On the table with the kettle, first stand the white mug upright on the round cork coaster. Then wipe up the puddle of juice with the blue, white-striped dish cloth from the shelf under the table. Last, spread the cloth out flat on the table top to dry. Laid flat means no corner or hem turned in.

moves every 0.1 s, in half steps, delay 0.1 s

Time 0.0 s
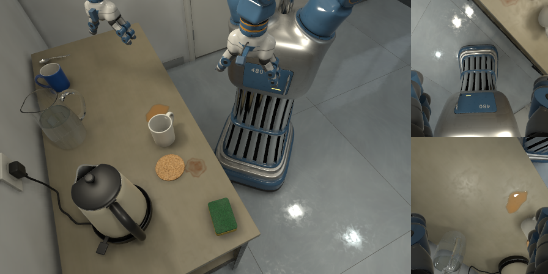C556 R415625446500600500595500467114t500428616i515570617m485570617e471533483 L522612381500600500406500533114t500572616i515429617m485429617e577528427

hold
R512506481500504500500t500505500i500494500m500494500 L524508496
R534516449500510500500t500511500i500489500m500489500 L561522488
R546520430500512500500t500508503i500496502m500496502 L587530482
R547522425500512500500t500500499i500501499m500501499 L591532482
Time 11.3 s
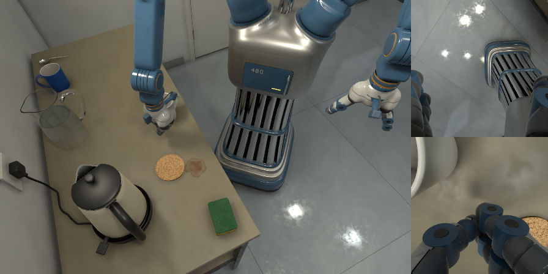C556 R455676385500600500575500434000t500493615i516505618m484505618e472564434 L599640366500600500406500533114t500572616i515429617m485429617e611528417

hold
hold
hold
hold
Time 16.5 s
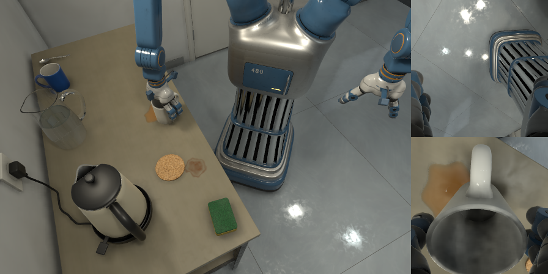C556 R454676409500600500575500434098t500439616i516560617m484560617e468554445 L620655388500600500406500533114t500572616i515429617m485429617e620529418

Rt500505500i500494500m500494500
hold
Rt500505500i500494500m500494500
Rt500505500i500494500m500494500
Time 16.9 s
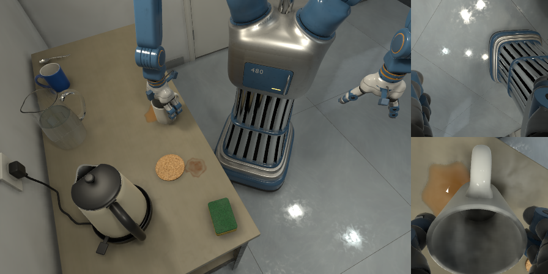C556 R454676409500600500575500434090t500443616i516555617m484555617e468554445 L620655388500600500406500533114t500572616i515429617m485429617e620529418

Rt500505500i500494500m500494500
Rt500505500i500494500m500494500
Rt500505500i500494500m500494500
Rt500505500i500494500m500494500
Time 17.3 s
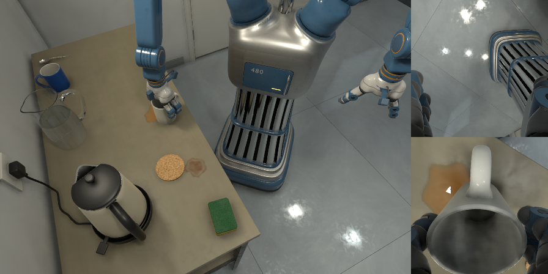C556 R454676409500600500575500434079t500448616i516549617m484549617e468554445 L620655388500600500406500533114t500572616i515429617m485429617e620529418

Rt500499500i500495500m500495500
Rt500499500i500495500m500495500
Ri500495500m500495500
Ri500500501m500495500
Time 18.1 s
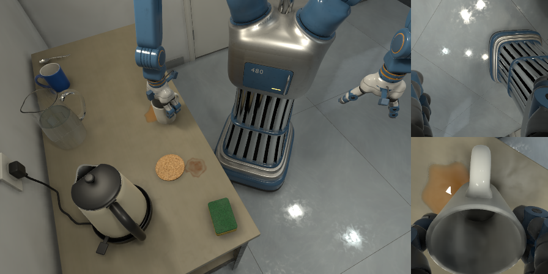C556 R454676409500600500575500434071t500449616i516544617m484542617e468554445 L620655388500600500406500533114t500572616i515429617m485429617e620529418

hold
Rt500514498i499488498m501489498
Rm501488498
hold
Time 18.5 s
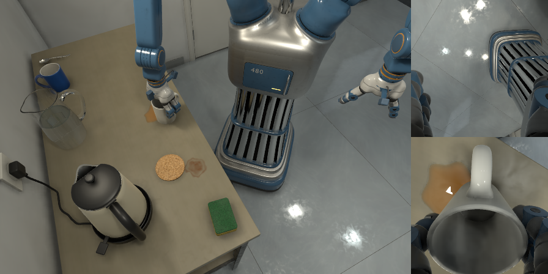C556 R454676409500600500575500434069t500451616i516543617m484542617e468554445 L620655388500600500406500533114t500572616i515429617m485429617e620529418

hold
R503462490
R505432471500502500500
R509440443500510500500
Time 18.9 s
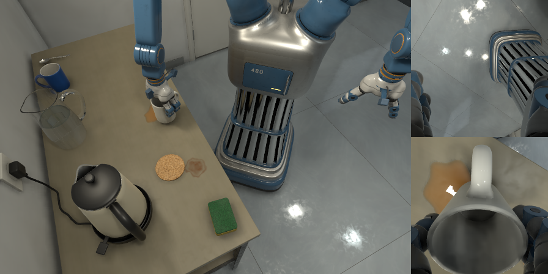C556 R454671408500600500575500434069t500451616i516543617m484542617e469552446 L620655388500600500406500533114t500572616i515429617m485429617e620529418

R513468421500516500500
R514488406500516500500
R513494404500516500500
R514496406500516500500
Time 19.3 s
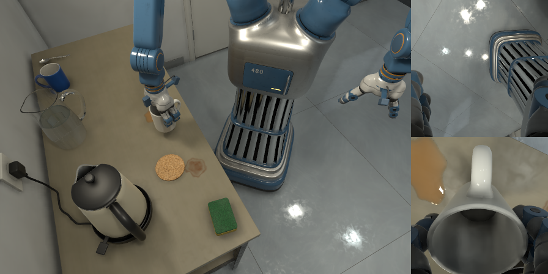C556 R457665389500600500567500426068t500451616i516543617m484542617e473552441 L620655388500600500406500533114t500572616i515429617m485429617e620529418

R514494406498516502500
R514494406498516502500
R514498406500518500500
R514508412500516500500
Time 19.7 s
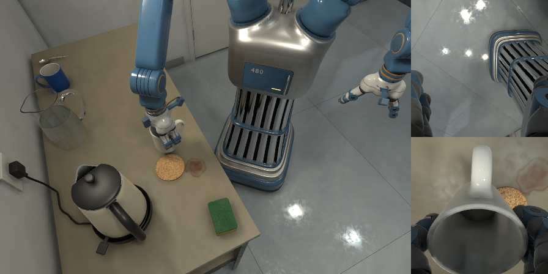C556 R460664368500600500557501418068t500451616i516543617m484542617e478562429 L620655388500600500406500533114t500572616i515429617m485429617e620529418

R513518423498512500500
R508530453
R501538484
R498524500
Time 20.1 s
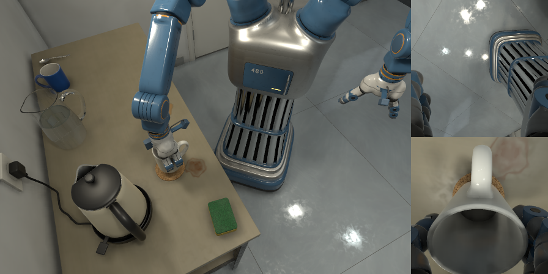C556 R463670355500600501551500414068t500451616i516543617m484542617e483577420 L620655388500600500406500533114t500572616i515429617m485429617e620529418

R500506502
hold
hold
R500504500
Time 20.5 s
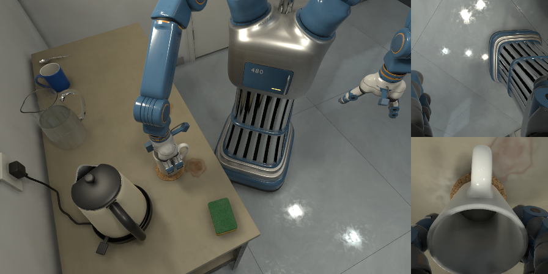C556 R463672355500600500551500414068t500451616i516543617m484542617e483580419 L620655388500600500406500533114t500572616i515429617m485429617e620529418

R498510500
R500508502
hold
hold
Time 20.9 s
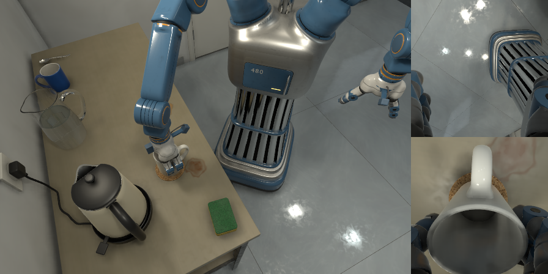C556 R463674355500600500551500414068t500451616i516543617m484542617e483581419 L620655388500600500406500533114t500572616i515429617m485429617e620529418

hold
R500498500t500510500i499491499m501491499
Rt500503500i500497500m500497500
Rt500499500i500501500m500501500
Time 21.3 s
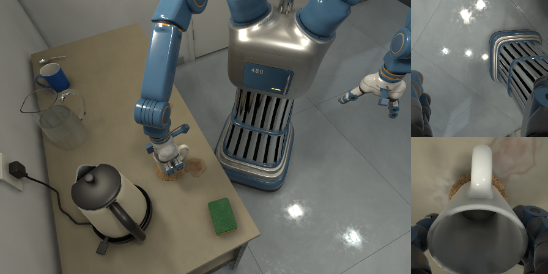C556 R463674355500600500551500414069t500451616i516543617m484542617e483581419 L620655388500600500406500533114t500572616i515429617m485429617e620529418

Rt500499500m500501500
Rt500499500i500502500m500502500
Rt500498500i500503500m500502500
Rt500495500i500508500m500508500
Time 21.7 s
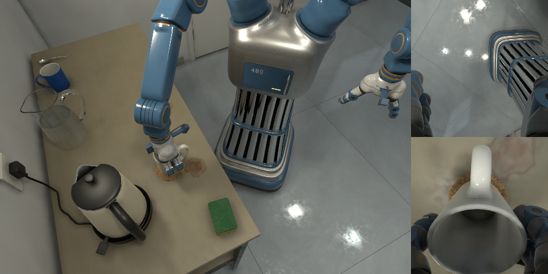C556 R463674355500600500551500414073t500448616i516544618m484544618e483581419 L620655388500600500406500533114t500572616i515429617m485429617e620529418

Rt500488500i499513500m501514500
Rt500488500i499514500m501516500
Rt500493500
Rt500498500
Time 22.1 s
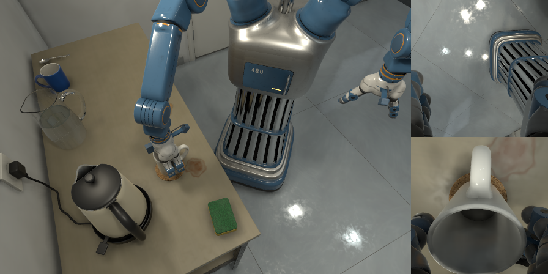C556 R463674355500600500551500414096t500438616i515557618m485557618e483581419 L620655388500600500406500533114t500572616i515429617m485429617e620529418

Rt500501500
hold
hold
R500454502
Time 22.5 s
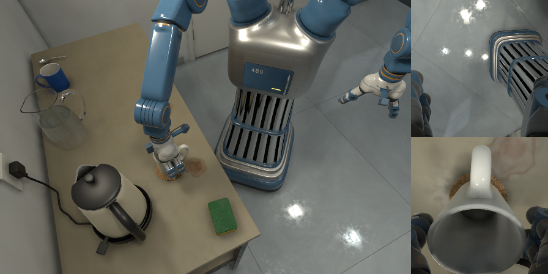C556 R463674355500600500551500414100t500438616i515560618m485561618e483581419 L620655388500600500406500533114t500572616i515429617m485429617e620529418

R502408502
R513392507
R524406516502504500500
R530440517502516500500
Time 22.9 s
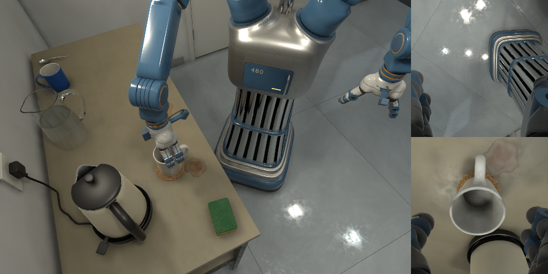C556 R464656356500600499551500414100t500438616i515560618m485561618e484570422 L620655388500600500406500533114t500572616i515429617m485429617e620529418

R534474519500530500500
R542490524500536500500e529458509
R553494529500536500500e535456509
R557496533500536500500
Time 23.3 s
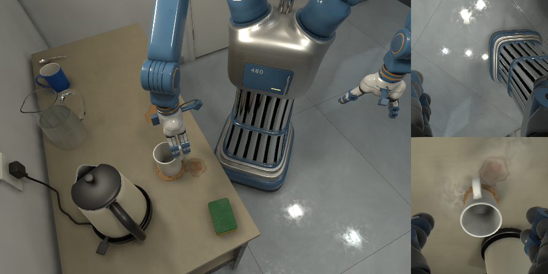C556 R473650361500600500530500405100t500438616i515560618m485561618e489558426 L620655388500600500406500533114t500572616i515429617m485429617e620529418

R557496533500536500500
R557496533500534500500
R559494533500534500500
R559494533502536500500
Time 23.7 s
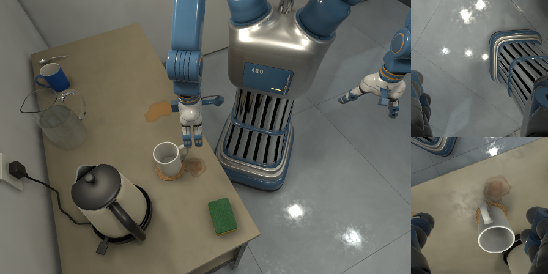C556 R486649368499600500503500400100t500438616i515560618m485561618e496549429 L620655388500600500406500533114t500572616i515429617m485429617e620529418

R559496533502536498500
R559496533500536500500
R553496531500534500500
R532498519500520500500
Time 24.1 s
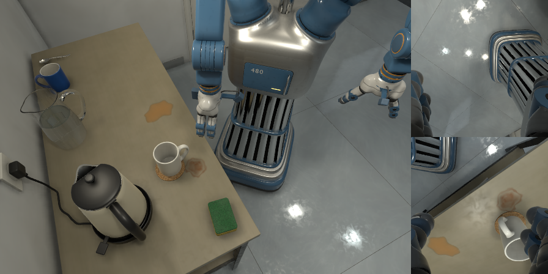C556 R499648375500600500475500403100t500438616i515560618m485561618e505542431 L620655388500600500406500533114t500572616i515429617m485429617e620529418

R511498507
hold
hold
R500500500
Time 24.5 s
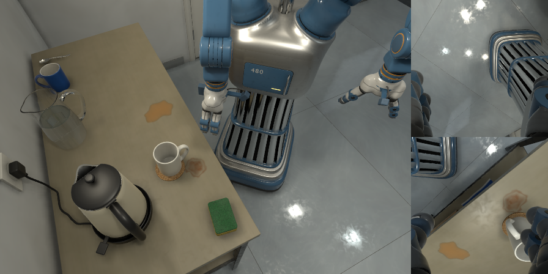C556 R502648377500600500470500405100t500438616i515560618m485561618e508540433 L620655388500600500406500533114t500572616i515429617m485429617e620529418

R506504501502502498500
R517512507504512496500
R529524513506524495500e527508486
R542534520510534495500e542512480
